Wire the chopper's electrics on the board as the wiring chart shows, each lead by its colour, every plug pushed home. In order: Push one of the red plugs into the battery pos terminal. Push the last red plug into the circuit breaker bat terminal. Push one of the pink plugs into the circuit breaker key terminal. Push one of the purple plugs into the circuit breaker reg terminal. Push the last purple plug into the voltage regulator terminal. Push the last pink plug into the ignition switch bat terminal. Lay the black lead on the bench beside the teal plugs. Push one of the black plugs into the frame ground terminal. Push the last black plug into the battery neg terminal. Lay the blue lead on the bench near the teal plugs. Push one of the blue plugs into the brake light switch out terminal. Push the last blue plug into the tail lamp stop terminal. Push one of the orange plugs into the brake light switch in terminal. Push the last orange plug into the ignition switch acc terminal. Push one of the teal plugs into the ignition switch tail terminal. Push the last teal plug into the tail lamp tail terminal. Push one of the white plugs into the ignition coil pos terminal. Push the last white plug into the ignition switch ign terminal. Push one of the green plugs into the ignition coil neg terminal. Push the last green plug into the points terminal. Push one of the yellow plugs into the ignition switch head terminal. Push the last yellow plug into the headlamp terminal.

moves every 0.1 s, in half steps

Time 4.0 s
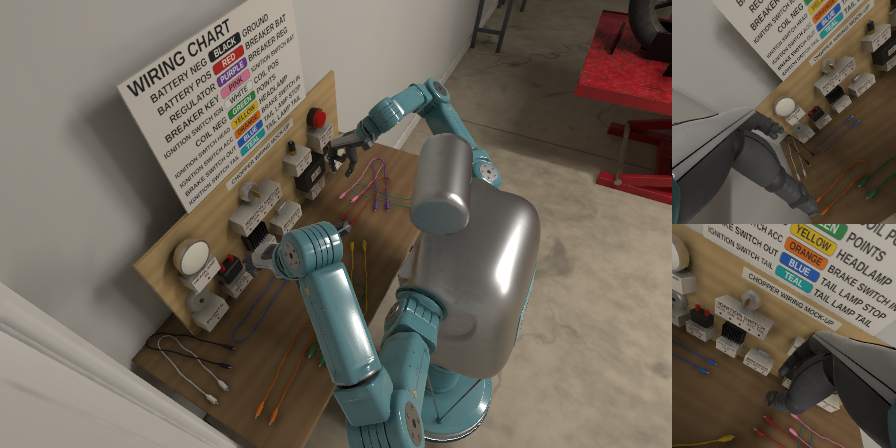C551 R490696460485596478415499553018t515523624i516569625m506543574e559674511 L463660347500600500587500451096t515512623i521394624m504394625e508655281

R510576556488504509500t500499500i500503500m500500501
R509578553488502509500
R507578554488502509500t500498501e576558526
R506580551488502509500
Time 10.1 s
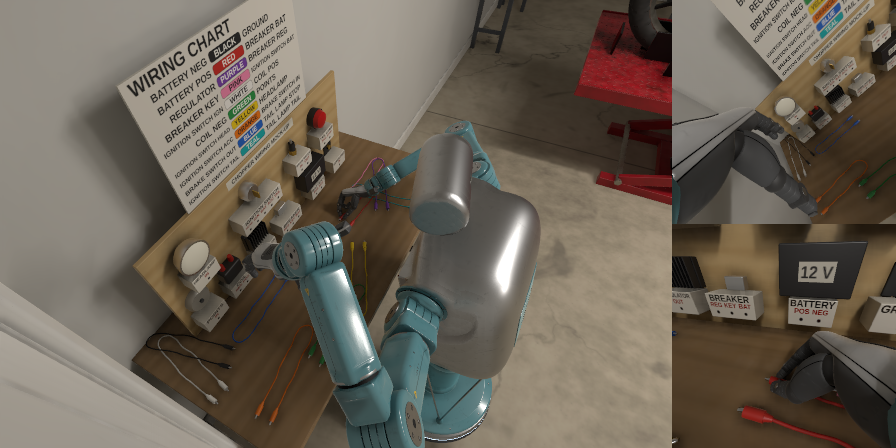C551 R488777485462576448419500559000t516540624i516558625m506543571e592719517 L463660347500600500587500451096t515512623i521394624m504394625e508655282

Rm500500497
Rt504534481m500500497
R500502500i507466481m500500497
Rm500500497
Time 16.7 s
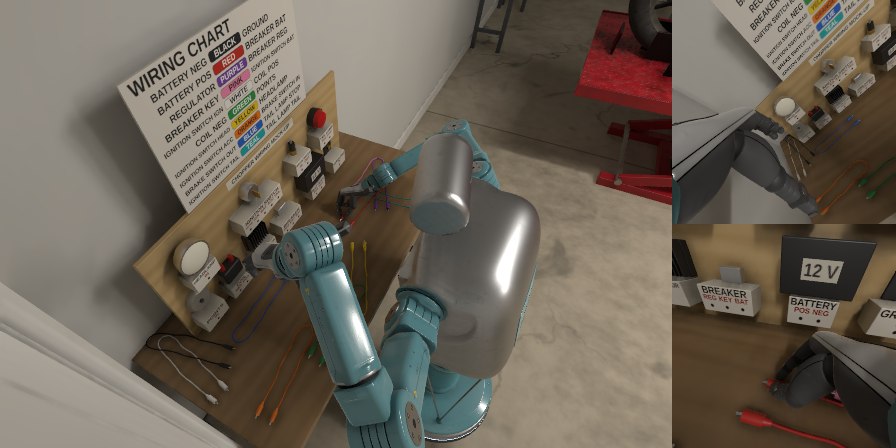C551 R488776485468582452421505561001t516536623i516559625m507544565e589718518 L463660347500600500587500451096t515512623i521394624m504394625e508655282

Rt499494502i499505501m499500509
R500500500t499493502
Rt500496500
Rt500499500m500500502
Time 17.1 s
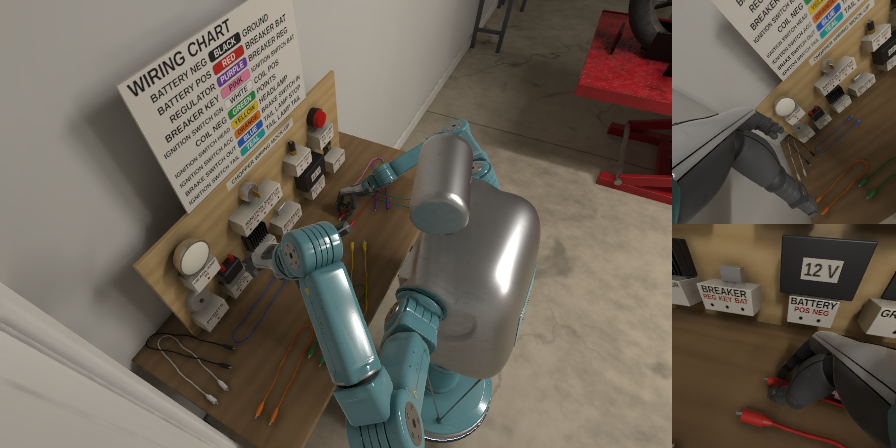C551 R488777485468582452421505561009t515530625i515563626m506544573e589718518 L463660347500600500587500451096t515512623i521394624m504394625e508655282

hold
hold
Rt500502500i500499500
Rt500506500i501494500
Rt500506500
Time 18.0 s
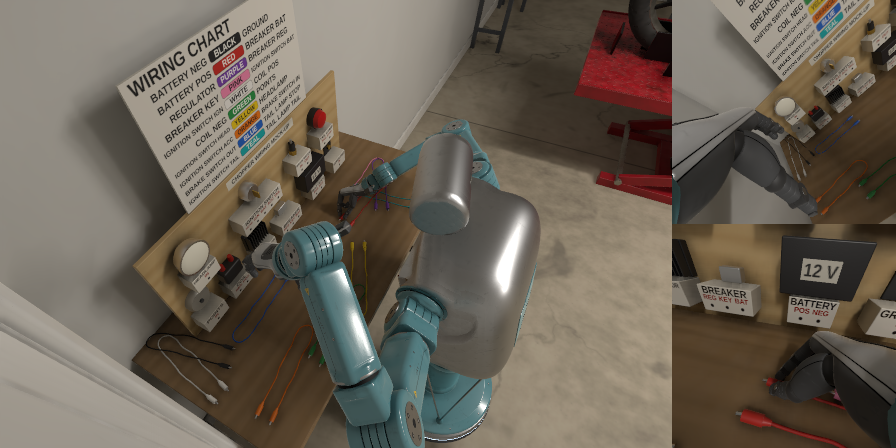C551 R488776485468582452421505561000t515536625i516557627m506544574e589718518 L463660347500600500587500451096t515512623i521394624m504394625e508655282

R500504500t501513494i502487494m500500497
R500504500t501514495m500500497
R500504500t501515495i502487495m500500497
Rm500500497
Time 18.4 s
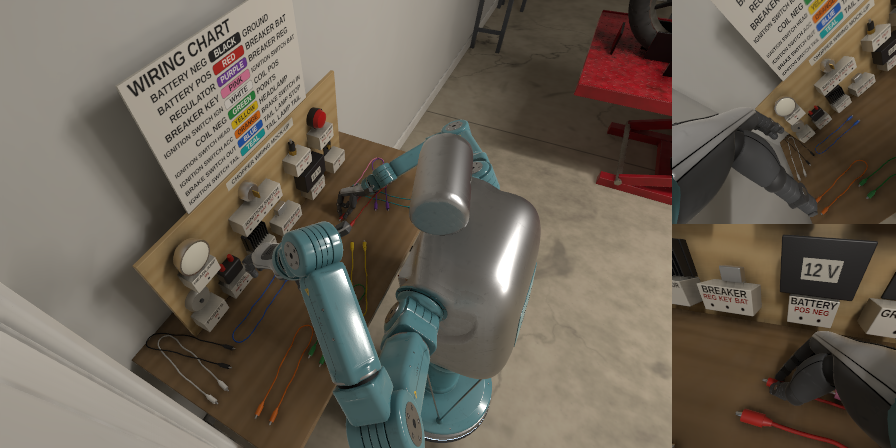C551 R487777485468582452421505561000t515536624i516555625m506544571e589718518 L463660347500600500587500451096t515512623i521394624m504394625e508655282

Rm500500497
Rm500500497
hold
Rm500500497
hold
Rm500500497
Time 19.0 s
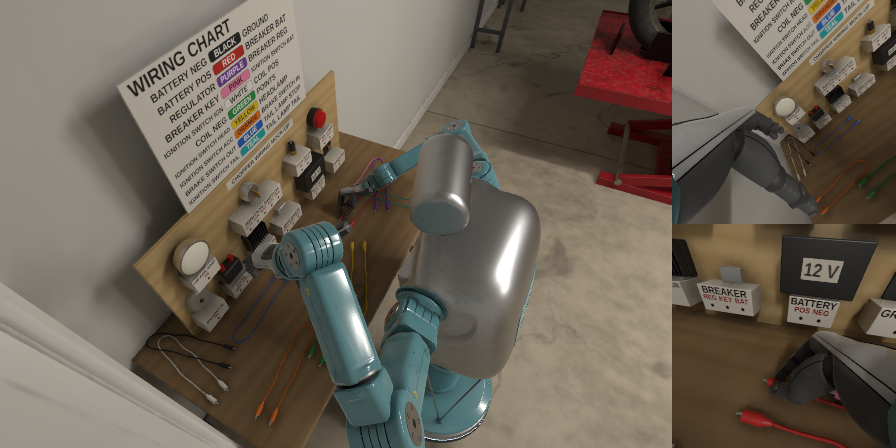C551 R487777485468582452421505561000t515536624i516555625m506544565e589718518 L463660347500600500587500451096t515512623i521394624m504394625e508655282

hold
hold
R500500500m500501499
hold
hold
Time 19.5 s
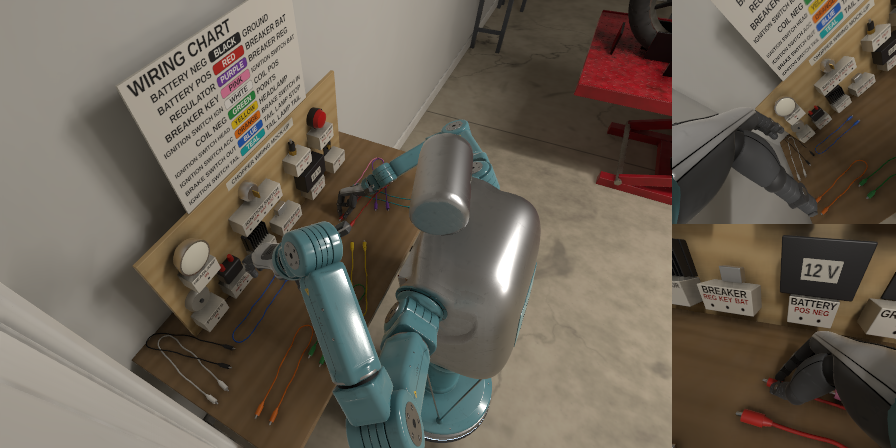C551 R488776485468582452421505561000t515537624i516555625m506545563e589718518 L463660347500600500587500451096t515512623i521394624m504394625e508655282

hold
Rt501512497i502490497
Rt500504499i500496499
Rt500499500i500501500
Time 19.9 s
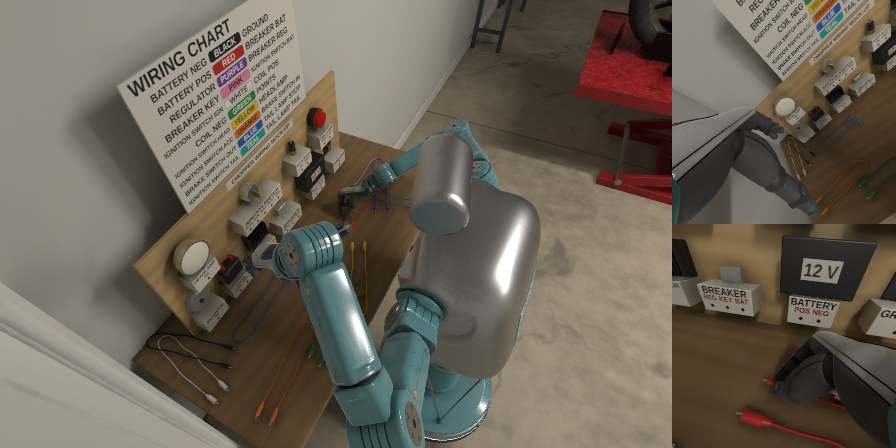C551 R488776485468582452421505561000t515536625i516556626m506545563e589718518 L463660347500600500587500451096t515512623i521394624m504394625e508655282

hold
Rt500499500i500502500
Rt500498500i500502500
Rt500495500i499506500m500500501
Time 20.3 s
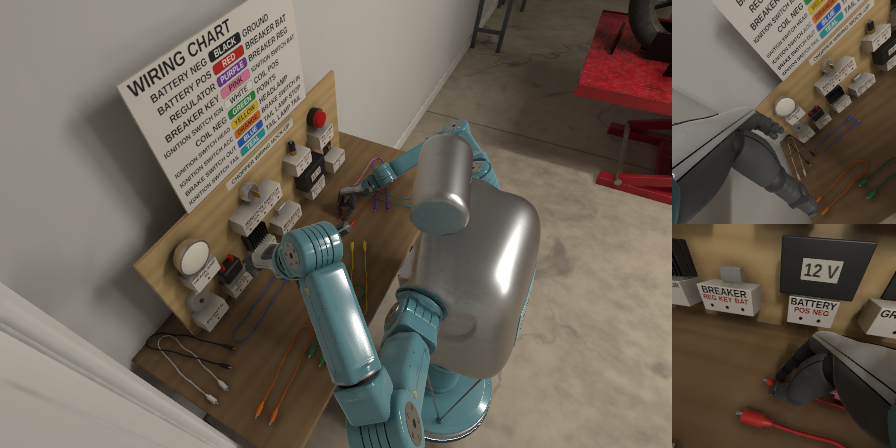C551 R488776485468582452421505561002t515534625i516558626m506545563e589718518 L463660347500600500587500451096t515512623i521394624m504394625e508655282

Rt500491499i499509499m500498504
Rt500493499i499507500m500499503
Rt500497500m500499507
Rm500500505
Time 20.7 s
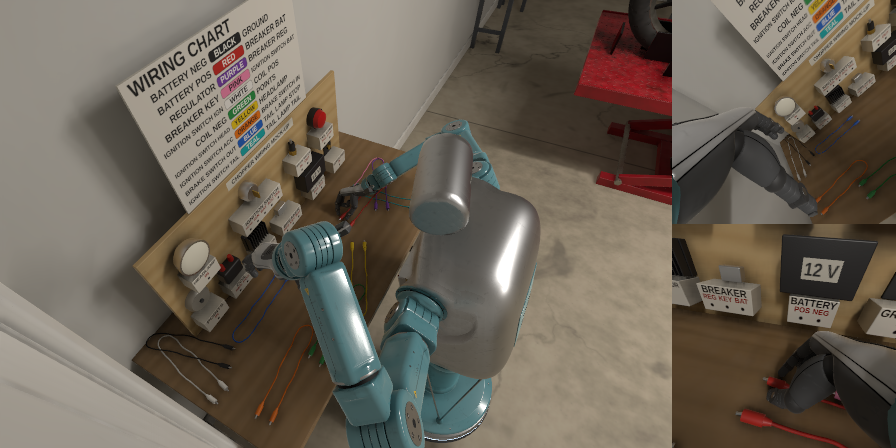C551 R488777485468582452421505561013t515526624i515566625m507543567e589718518 L463660347500600500587500451096t515512623i521394624m504394625e508655282

Rm500500503
Rm500500502
R500502500m500500502
R499506497502498501500m500500502
R499506497m500500502
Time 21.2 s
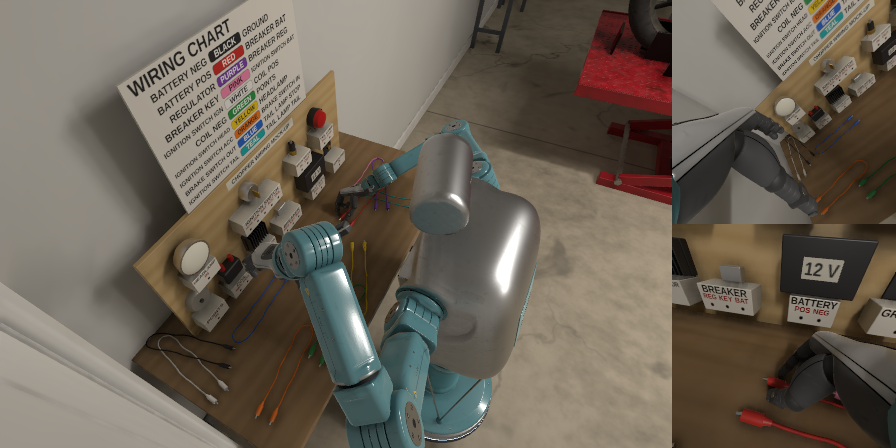C551 R487777485468582452421504561013t515527625i515566625m507543572e589718518 L463660347500600500587500451096t515512623i521394624m504394625e508655282

R499506497m500500502
R498508496500498500500i500501500
R499510494
hold
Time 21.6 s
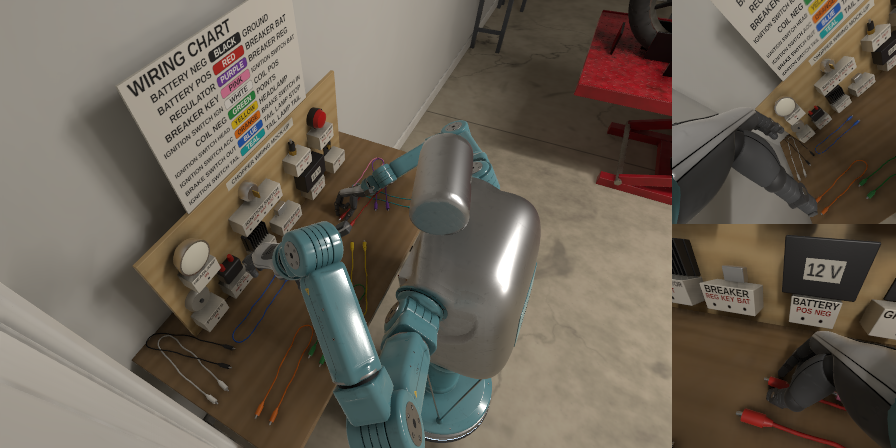C551 R487777485467582453420503560012t515527625i516566625m507543574e589719518 L463660347500600500587500451096t515512623i521394624m504394625e508655282

hold
R499508497
Ri499502501
hold
Ri499503501
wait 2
R502508497502500501500i499504501
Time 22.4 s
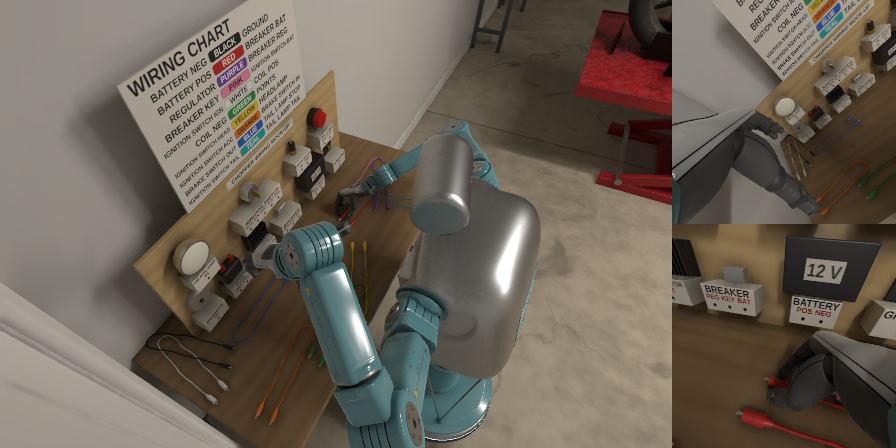C551 R487777485467582453420503560012t515527625i515565625m507543574e589719518 L463660347500600500587500451096t515512623i521394624m504394625e508655282

R502508497504500505500
R501510498504500505500
R499510497504500505500i499504500
R498510499504500505500t499499500
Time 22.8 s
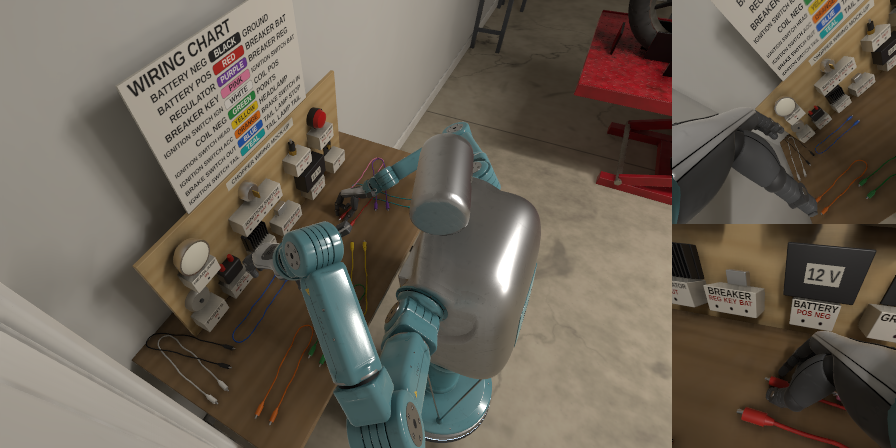C551 R487777485463582455420497560013t517527624i515568626m507543574e590720517 L463660347500600500587500451096t515512623i521394624m504394625e508655282

R498510499504500505500t498499500
Ri500499500
R499510497502500501500i501498500
Rt497499500i501497500
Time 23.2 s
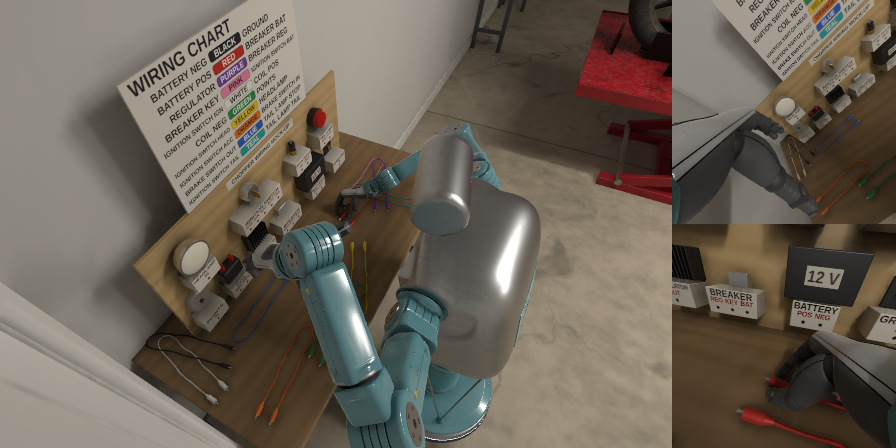C551 R487777485462582456420495560013t517527624i515568626m507543574e591721517 L463660347500600500587500451096t515512623i521394624m504394625e508655282

Rt496499500
hold
Rt495499500
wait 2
R501510503499500497500t498503501i500494500
R501510503498500496500
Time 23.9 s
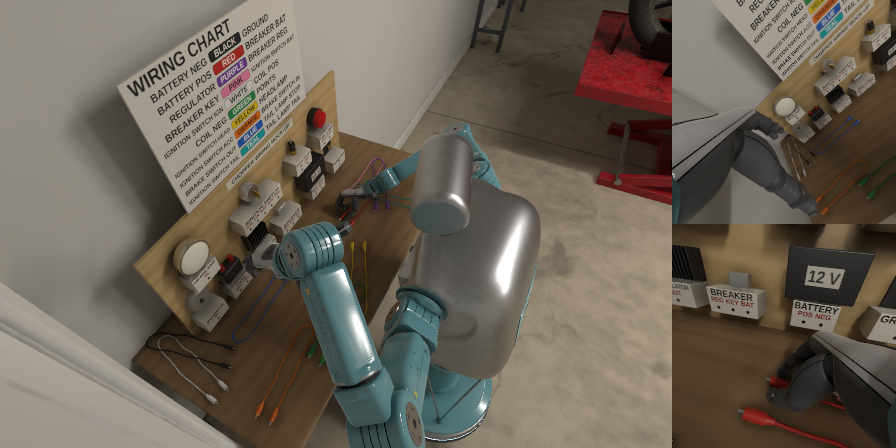C551 R487777484463582456420496560011t517528624i515565626m507543574e590720517 L463660347500600500587500451096t515512623i521394624m504394625e508655282

R500510504497502493500t498504500i500494500
R501510503497502493500t498506500i501494500
R501510503i501494500
Rt498506500i501493500
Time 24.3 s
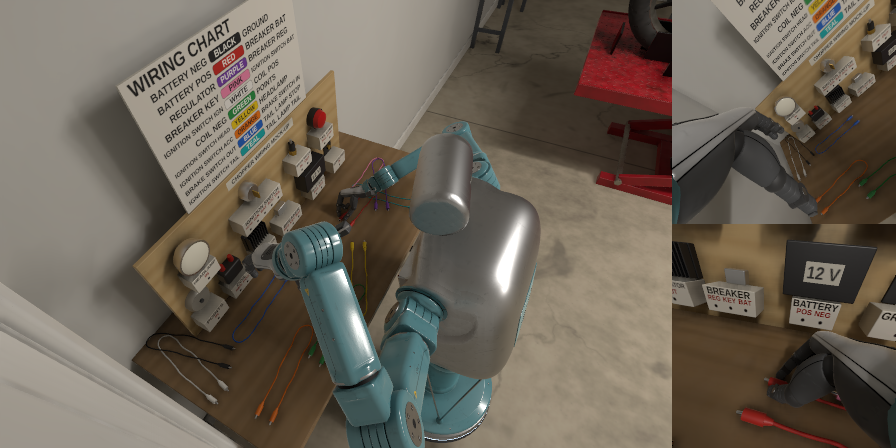C551 R487777485465582454420500560004t517532625i516559626m507543574e590720517 L463660347500600500587500451096t515512623i521394624m504394625e508655282

Rt498507499i500492499
Rt498503499i500495499
Rt498507498i501491497m500500499
Rt499512496i502486495m500500497
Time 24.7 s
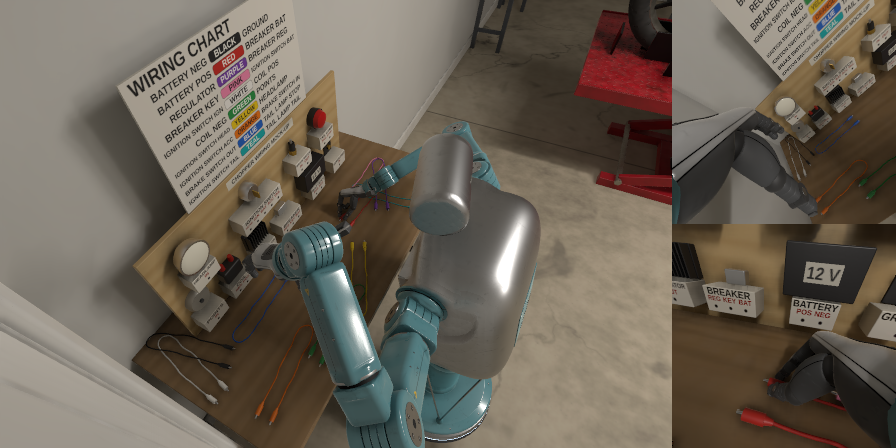C551 R487777485465582454420499560001t517533625i516556627m507543574e590720517 L463660347500600500587500451096t515512623i521394624m504394625e508655282

Rt500516495i503484494
Rm500500497
Rt499515495m500500497
Rm500500497
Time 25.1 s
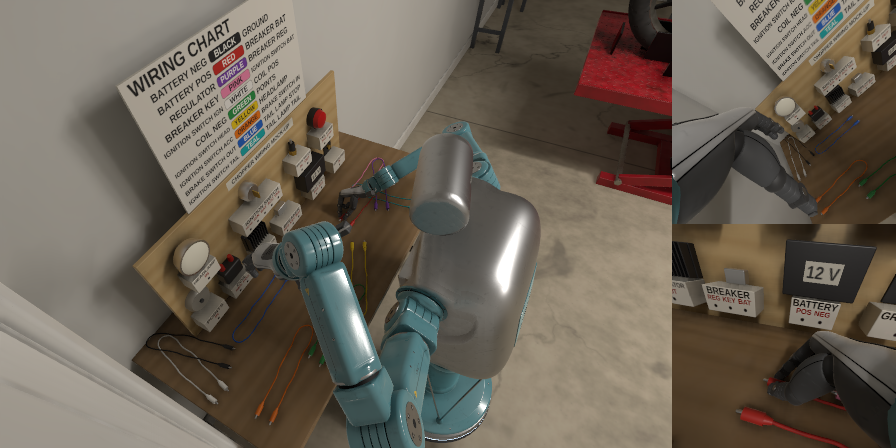C551 R487777485465582454420499560000t518534625i517556626m507543570e590720517 L463660347500600500587500451096t515512623i521394624m504394625e508655282

hold
Rm500500497
hold
Rm500500497
hold
R500508500m500501498
R500506500
R501500498
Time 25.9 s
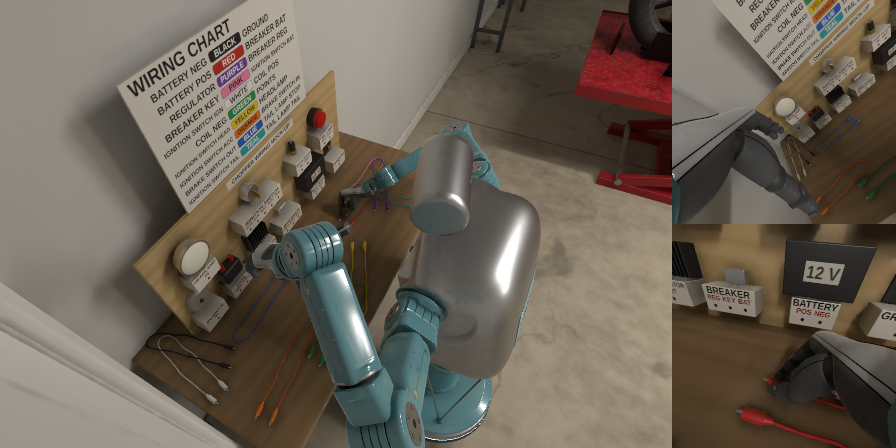C551 R487777485465582454420500560000t518534625i517556626m507544564e590720517 L463660347500600500587500451096t515512623i521394624m504394625e508655282

R501496498m500501499
R502488501
R501484503t501510497i501489496
R502482501t501507498i500492497
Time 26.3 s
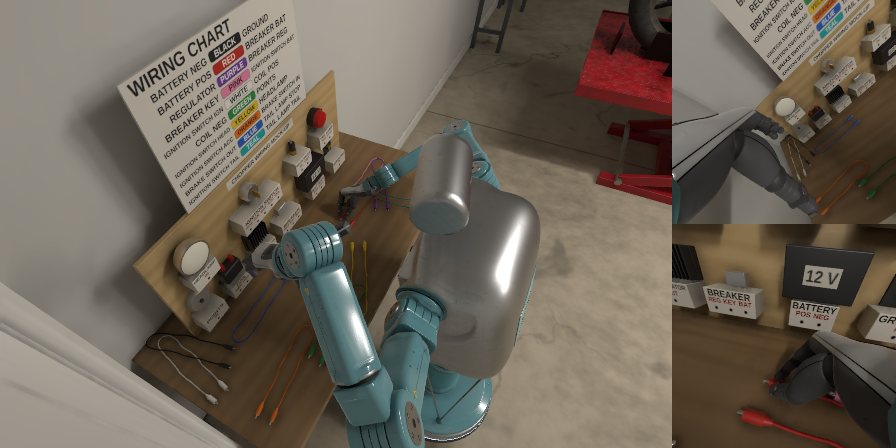C551 R488775485465582454420500560001t516535625i517556626m507545563e590719518 L463660347500600500587500451096t515512623i521394624m504394625e508655282

R500484500m500500501
R500484500
R499488502m500499501
R499490502
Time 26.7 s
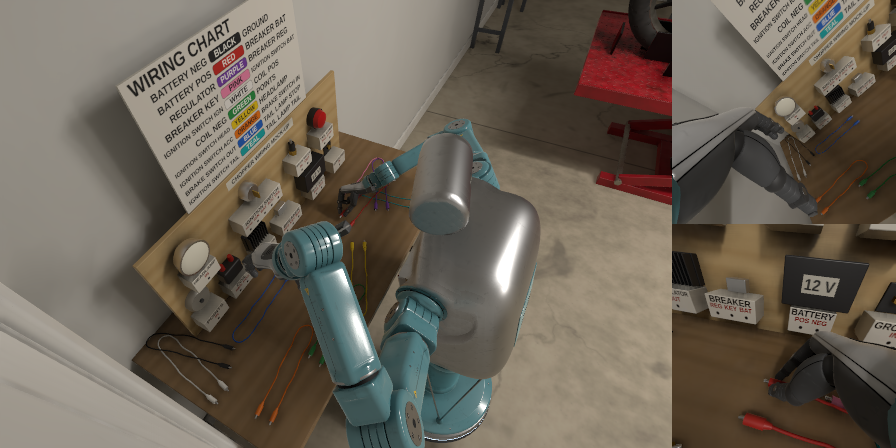C551 R488772485465582454420500560001t516534625i516556626m507545564e591717518 L463660347500600500587500451096t515512623i521394624m504394625e508655282

R500494500
hold
hold
R498500499
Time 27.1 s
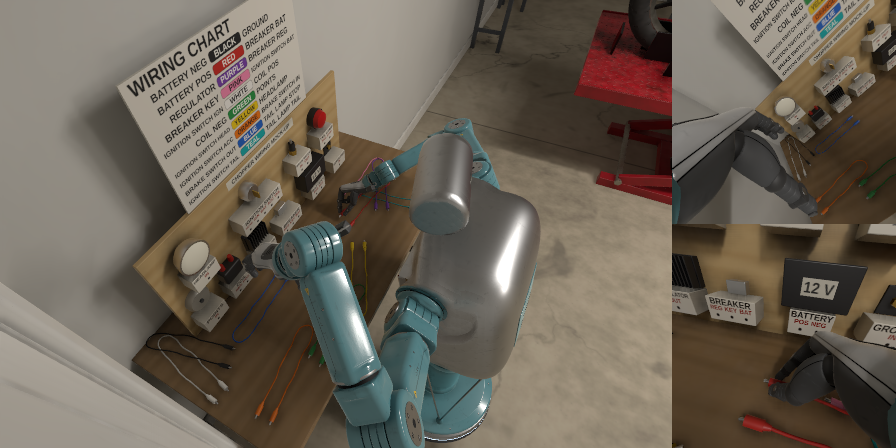C551 R488771485465582454420500560001t516534625i516556626m507544564e591717518 L463660347500600500587500451096t515512623i521394624m504394625e508655282

hold
Rt502509497i502490497m500500501
R498498499498504499500t502512496i502488495m500501500
R497494498496510500500i502487495m500501499
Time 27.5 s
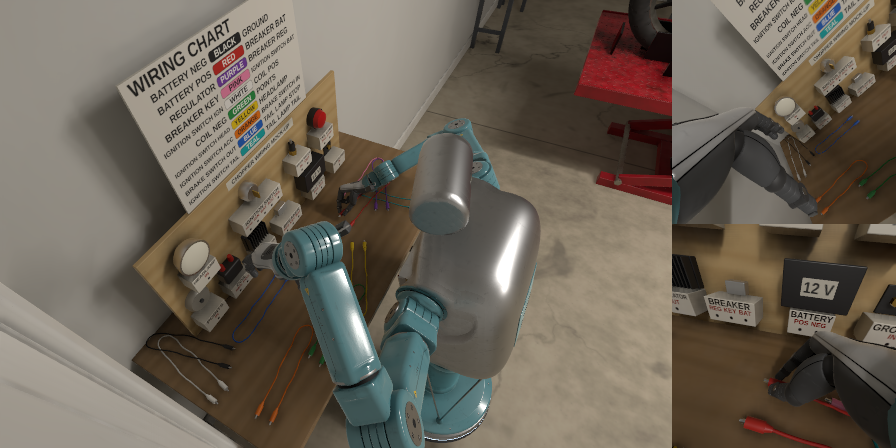C551 R487771485465582454422501562001t517534625i516556626m507545565e590717518 L463660347500600500587500451096t515512623i521394624m504394625e508655282

R496490500494516499500
R494488501491520499500i502488496m500500499
R492488502489524498500m500500499
R492486502488526497500
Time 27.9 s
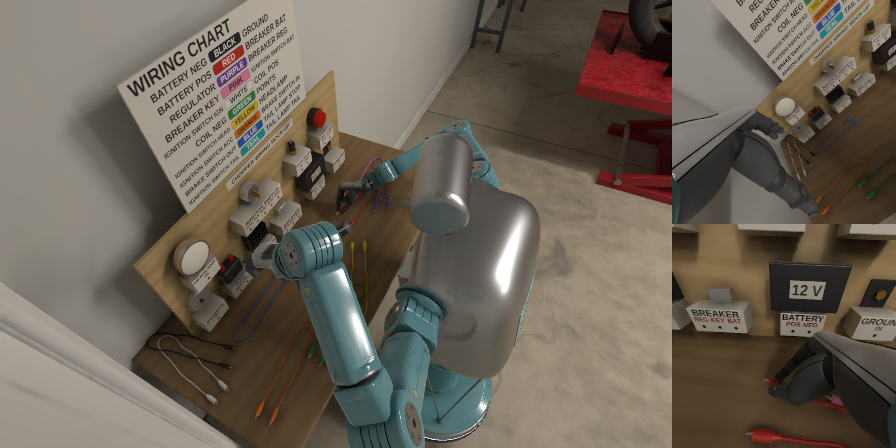C551 R486768485458579455432506573001t517534625i516556626m507545563e589718518 L463660347500600500587500451096t515512623i521394624m504394625e508655282

R492486502488526497500
R492488502488528497500
R491490504488528497500
R489490503488528497500
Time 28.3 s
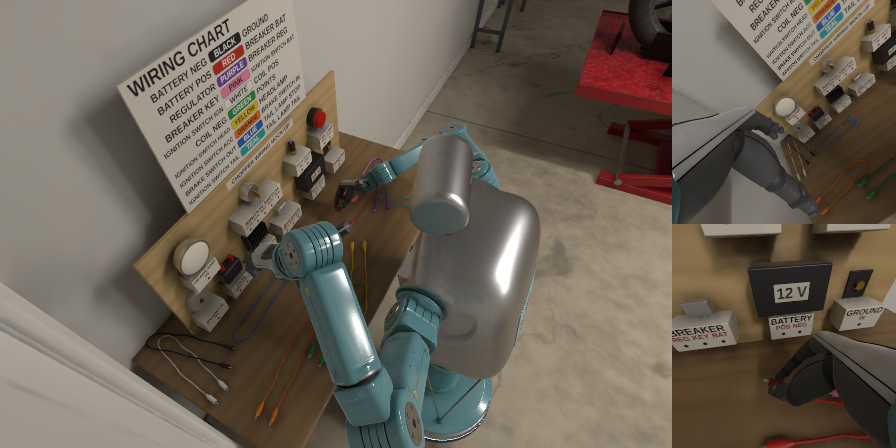C551 R483765486451576457448515584001t517534625i516556626m507545563e586720517 L463660347500600500587500451096t515512623i521394624m504394625e508655282

R491490504488528497500e479502499
R491492504488528497500
R490494505489528498500
R490494505489528498500
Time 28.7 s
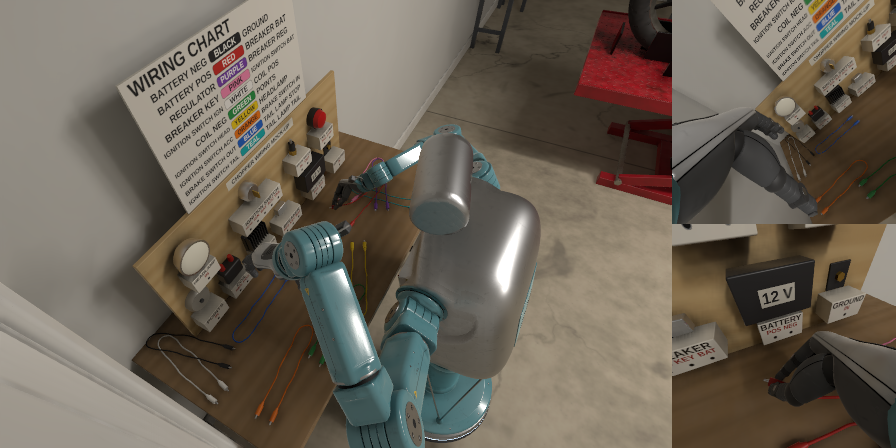C551 R481764487444573461467523591001t517534625i516556626m507545563e581721517 L463660347500600500587500451096t515512623i521394624m504394625e508654281

R491494506488526497500
R491496506487526499500
R490498508488528497500
R489498507488528497500
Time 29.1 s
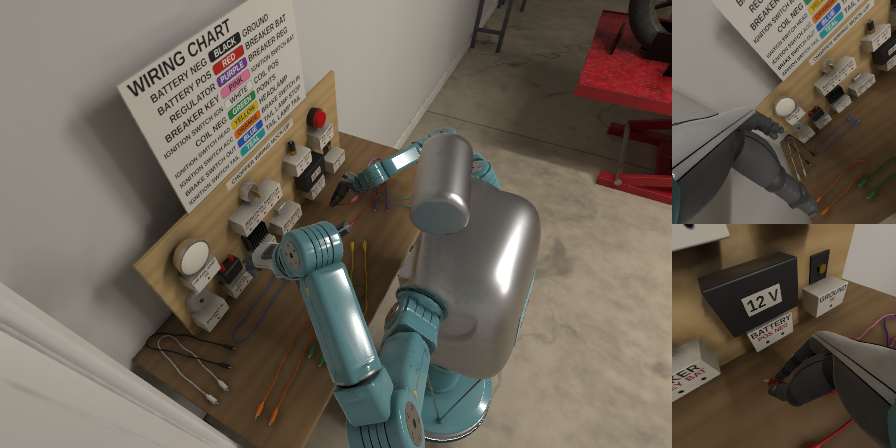C551 R479763489438571466486533593001t517534625i516556626m507545563e577723516 L463660347500600500587500451096t515512623i521394624m504394625e508655281

R489498507488528497500
R489498507488528497500
R489502510488528497500
R488504511489528498500
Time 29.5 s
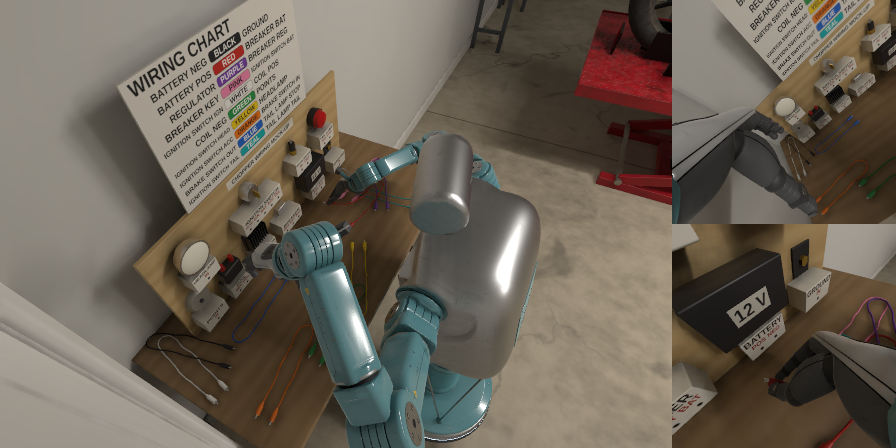C551 R476763491433569473506541591001t517534625i516556626m507545563e571725514 L463660347500600500587500451096t515512623i521394624m504394625e508654281

R488504511489528498500
R490502513488528497500
R493502515488528497500
R492504516488528497500
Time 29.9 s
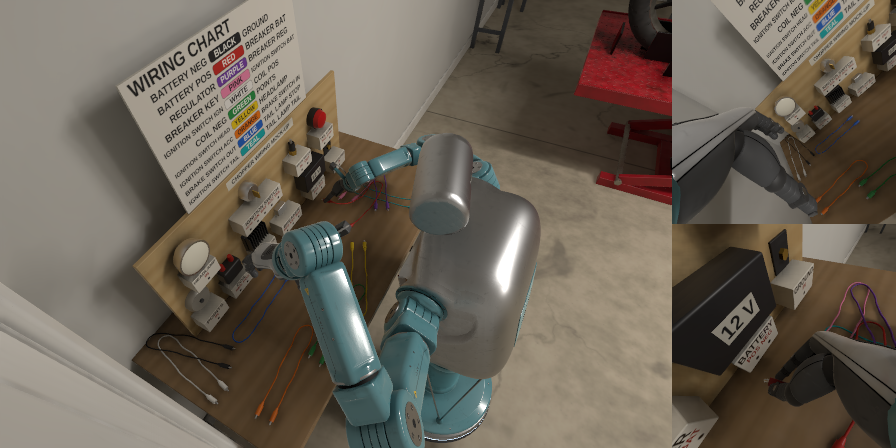C551 R474763494429568481525549584001t517534625i516556626m507545563e567727512 L463660347500600500587500451096t515512623i521394624m504394625e508654281

R494506517488526497500
R492506516488526497500
R492506516489526498500
R493506515491522499500
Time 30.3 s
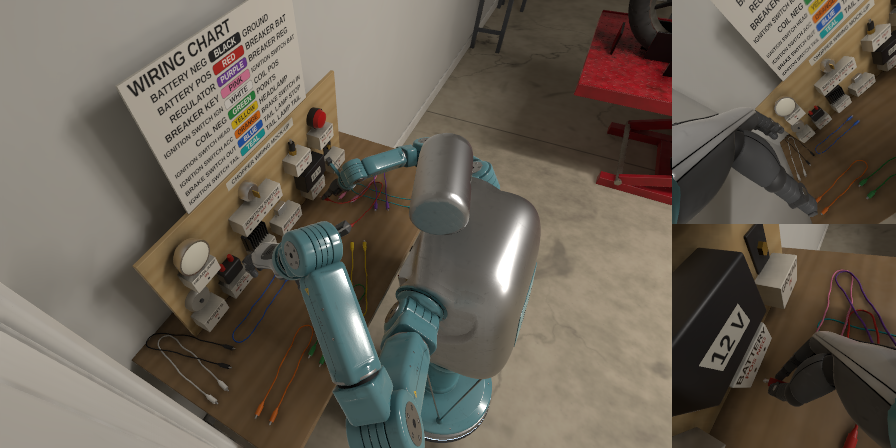C551 R473764497428568488539555574001t517534625i516556626m507545563e563728510 L463660347500600500587500451096t515512623i521394624m504394625e508654281

R494504513494518499500
R496504510494514499500
hold
hold
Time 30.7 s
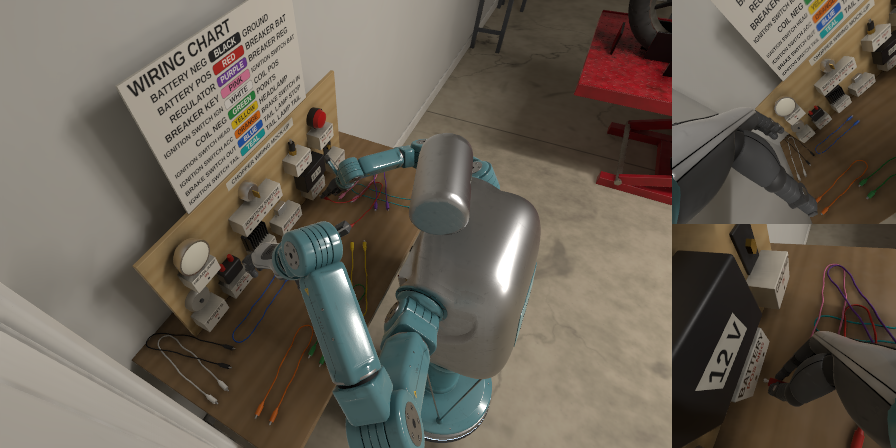C551 R472765500427568492547557567001t517534624i516556626m507545563e561728510 L463660347500600500587500451096t515512623i521394624m504394625e508655281

hold
hold
hold
hold
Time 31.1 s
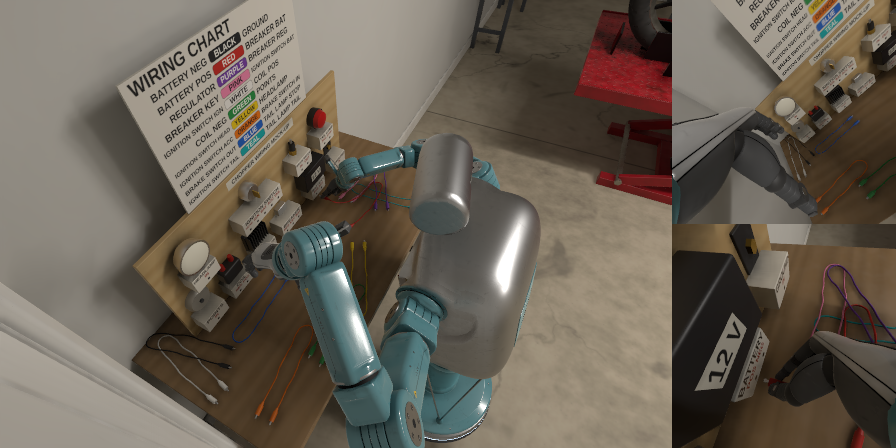C551 R472765500427568492547557567001t517534624i516556626m507545563e561728510 L463660347500600500587500451096t515512623i521394624m504394625e508655281

hold
hold
hold
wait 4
R497498501
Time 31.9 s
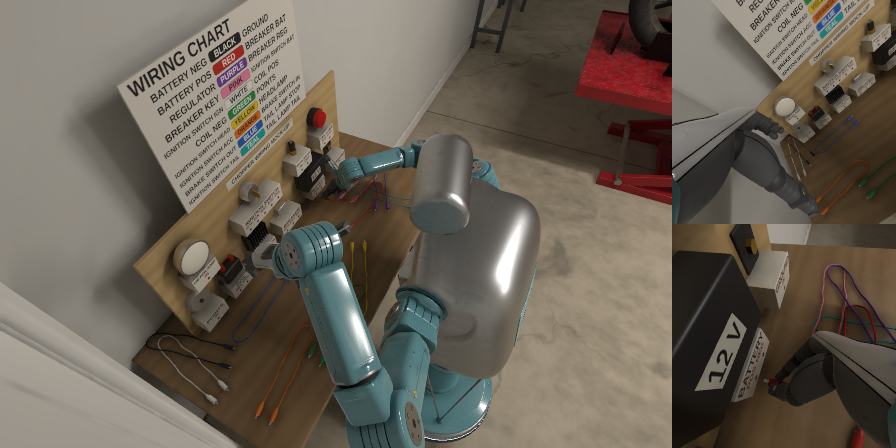C551 R472765500427568492547557567001t517535624i516556626m507545563e561728510 L463660347500600500587500451096t515512623i521394624m504394625e508655281

R495496504
R492496505
R493498503
R493498503
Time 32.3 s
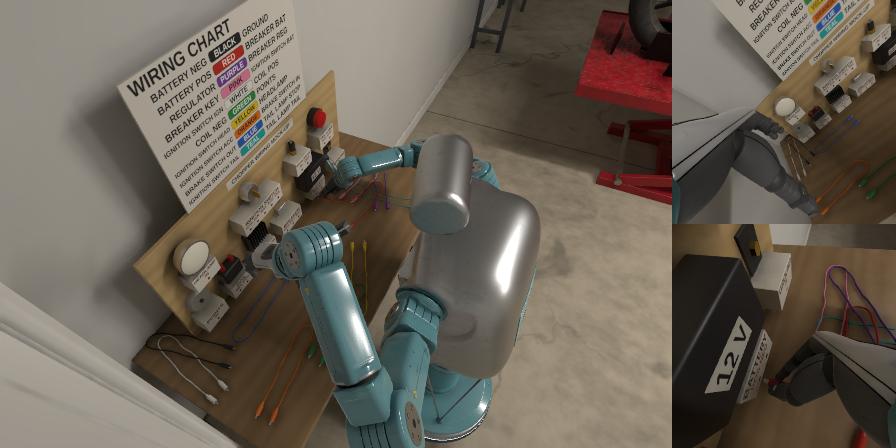C551 R471765500427568492547557567001t517535624i516556626m507545563e560728509 L463660347500600500587500451096t515512623i521394624m504394625e508655281

R493498503
R495498504
R496498502
R495500504
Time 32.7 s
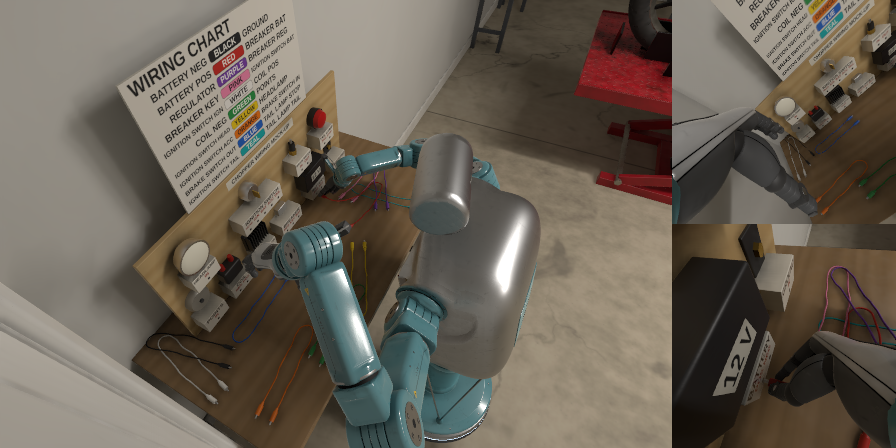C551 R470764501427568492547557567001t517535624i516556626m507545563e559728509 L463660347500600500587500451096t515512623i521394624m504394625e508655281

R493500503
R493502503
R492502505t502512496i502487495
R500500500t503515495i503484494
